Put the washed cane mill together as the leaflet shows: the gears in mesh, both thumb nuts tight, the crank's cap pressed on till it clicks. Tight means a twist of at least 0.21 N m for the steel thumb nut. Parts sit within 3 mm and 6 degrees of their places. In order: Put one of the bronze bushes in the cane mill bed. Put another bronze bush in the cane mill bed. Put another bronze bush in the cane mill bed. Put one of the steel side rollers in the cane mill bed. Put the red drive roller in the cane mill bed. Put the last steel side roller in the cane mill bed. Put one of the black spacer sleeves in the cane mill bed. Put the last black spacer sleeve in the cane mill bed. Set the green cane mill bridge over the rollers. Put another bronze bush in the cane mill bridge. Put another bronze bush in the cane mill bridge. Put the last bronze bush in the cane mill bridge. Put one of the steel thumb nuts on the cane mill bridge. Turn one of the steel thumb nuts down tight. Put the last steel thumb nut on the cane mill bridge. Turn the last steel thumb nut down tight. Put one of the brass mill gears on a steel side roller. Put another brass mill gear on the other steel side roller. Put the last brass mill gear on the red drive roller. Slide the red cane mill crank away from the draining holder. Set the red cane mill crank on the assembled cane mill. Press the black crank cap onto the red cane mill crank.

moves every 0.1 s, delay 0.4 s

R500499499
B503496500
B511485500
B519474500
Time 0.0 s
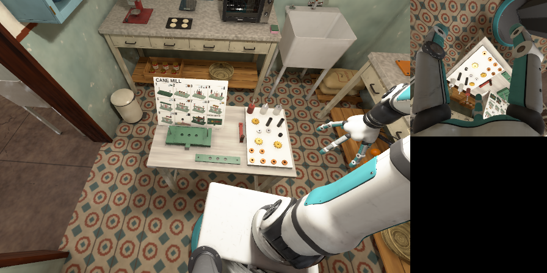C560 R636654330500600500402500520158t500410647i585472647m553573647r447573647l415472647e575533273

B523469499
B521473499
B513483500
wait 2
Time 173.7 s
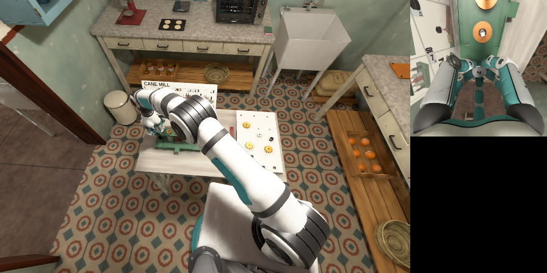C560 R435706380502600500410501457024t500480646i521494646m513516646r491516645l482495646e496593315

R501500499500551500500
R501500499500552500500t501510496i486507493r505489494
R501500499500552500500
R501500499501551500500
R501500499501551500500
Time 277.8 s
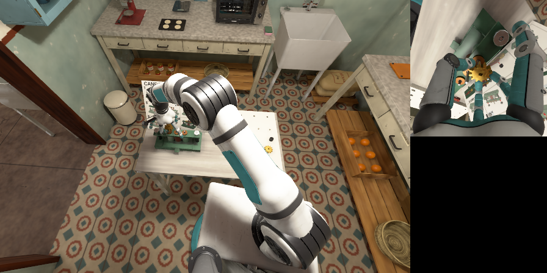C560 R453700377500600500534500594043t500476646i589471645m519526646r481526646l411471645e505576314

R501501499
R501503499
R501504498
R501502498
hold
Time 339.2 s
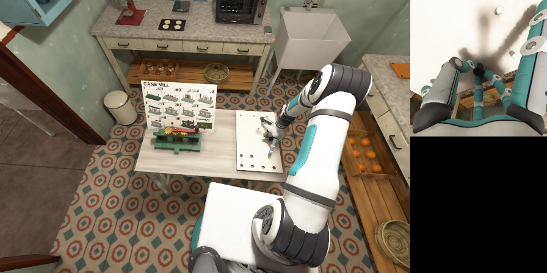C560 R602729378500600500600500501020t500481647i613464629m511515647r490513648l388464630e583579328

R492471496500498500500i493502505r510486490l507502505
R484464493500495500500i496501503l505502504
R475462490500492500500t500518489
R468464488499490500500
R462467488499489500500
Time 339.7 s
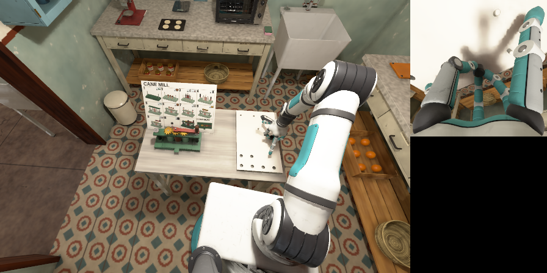C560 R599719377500600500600500503017t500483645i599468640m510514646r491512646l398467639e581573325

R459470488500488500500
R458472489500487500500
R456474489499486501500
R455477490499486501500
R454479492500486501500
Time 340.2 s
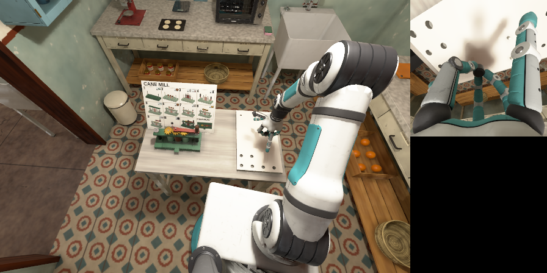C560 R582702371501600501598499522017t500483645i599467640m510514646r491512646l400468640e569555315

R453480493500485501500
R453481494500485501500
R453482495500485500500
R452483497499485500500
R451485498499485501500
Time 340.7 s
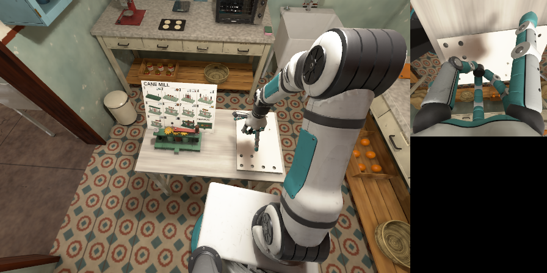C560 R553689367500600500586500550017t500483645i599467640m510514646r491512646l400468640e555545306

R451486499500484501500
R451488500500484501500
R450489502500484501500
R450491503500484501500
R450492504500484501500
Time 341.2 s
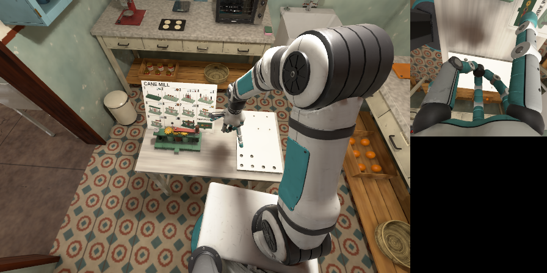C560 R528681366501600500570499571017t500483645i599467640m510514646r491512646l400468640e544542300

R450494506500484501500
R450497508500484501500
R451500510500485501500
R451503510500485500500
R452508512500484500500
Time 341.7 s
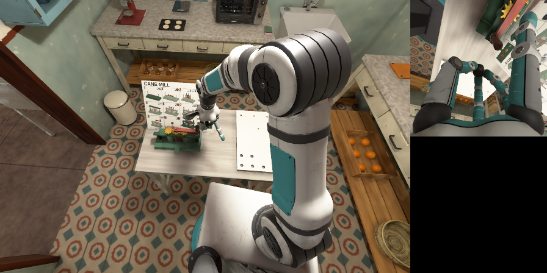C560 R497677369500600500542500591017t500483645i599467640m510514646r491512646l400468640e532545301

R456514513500485501500
R465522512500488501500
R474526509501492501500
R486523505501495501500
R496517501
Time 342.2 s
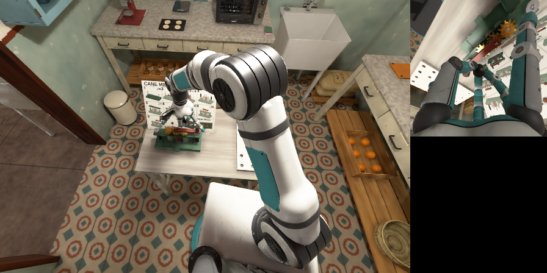C560 R473681376501600499516501599017t500483645i599467640m510514646r491512646l400468640e519557308

R500508499
R501501499
R501499499m489486489r511487490l501500500
hold
hold
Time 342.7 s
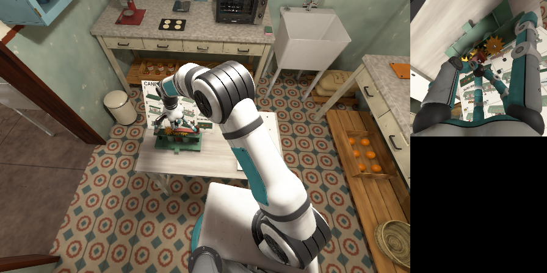C560 R465692378500600500507500600017t500483645i599467640m510514646r491512646l400468640e513567313

Rl504501502
Rl506502503
hold
Rl505502503
Rl505502503
hold
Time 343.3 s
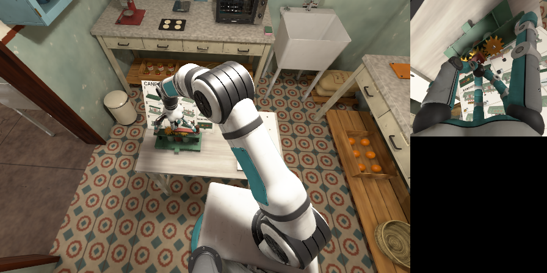C560 R465692379500600500507500600017t500483645i599467640m510513646r491512646l403468641e512567313

hold
hold
hold
R502498498
hold
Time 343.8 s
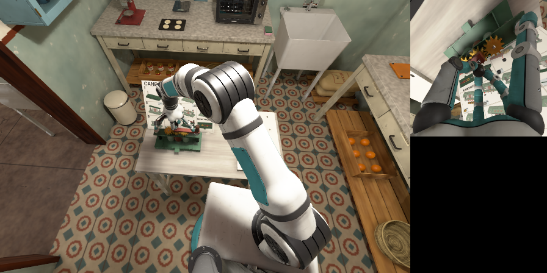C560 R465692379500600500507500600017t500483645i599467640m510513646r491512646l411471645e513567313

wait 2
R499503496
R497506493
R498505494
R500503497
R501503499
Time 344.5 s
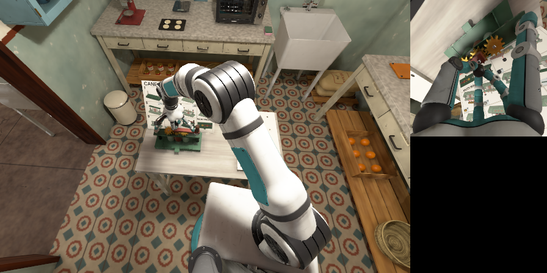C560 R465693378500600500507500600017t500483645i599467640m510513646r491512646l411471645e512567313

R501503499
R501503499
R500504498
R500505498
R501506498
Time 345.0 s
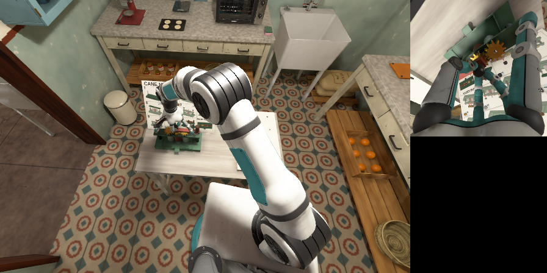C560 R464695377500600500507500600017t500483645i599467640m510513646r491512646l411471645e511568313

R501506499
R501505499
R502505498
hold
hold
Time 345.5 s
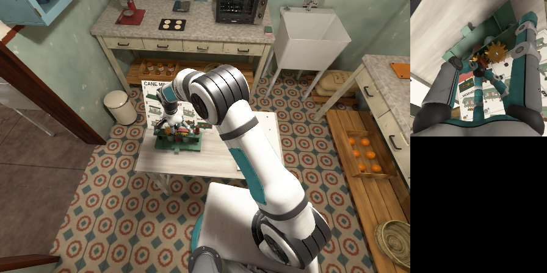C560 R464698377500600500507500600016t500483645i599467640m510513645r491512646l411471645e511570314

R501502498
R500500498
R500498498500501500500
R500496498
R499496498
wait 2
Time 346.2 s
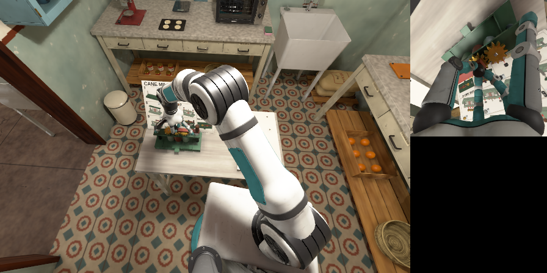C560 R464698377500600500508500600017t500483645i599467640m510513645r491512646l411471645e510570314

hold
R501496499t500510495i501500500m494493496r506493496
Rt500501500m500499500r500499500
Rt500499500m500500499r500501500
Rm500500499r500500499
Rt500500499i499500501m500500499r500500499
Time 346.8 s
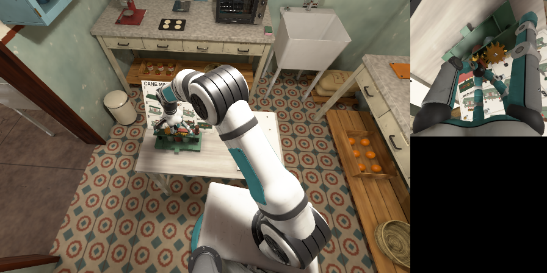C560 R464698377500600500508500600017t500483645i599467640m510514645r491512646l411471645e511570313

Rt500500499m501501500r500500499
R501498498t500496499i500499500m503504500r498504499l498499499
R501496498t500490500i507498495m506508500r493509499l488496493
R501490499t500487501i509497493m507510501r491513500l487496492
R501482498t500487501i507498495m508511501r491512501l487496492
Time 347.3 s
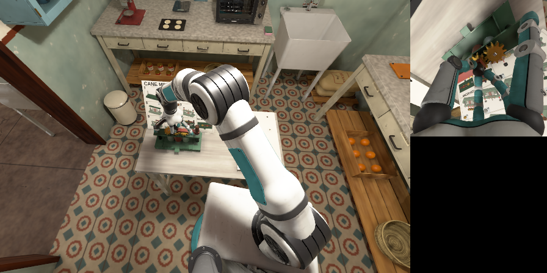C560 R464698377500600500508500600022t500480646i600467640m511515646r489515647l411471645e511569313

R501471495t500488501i504499496m508510501r493510501l488496491
R500463490t500489500i505499496m507510500r494509500l490496492
R499460481t500489500i506498495m507510500r494509500l493497494
R499461473t500491500m506508500r494508500
R499465470t500495500l498499498
